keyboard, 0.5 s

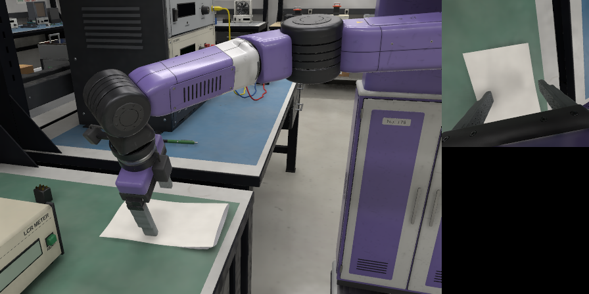R -125 379 628, 8 90 44, 17 -44 88, 95. Camera 1256, -1 38 92, 100 1 0

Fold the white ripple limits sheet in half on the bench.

> a1 r10 k1
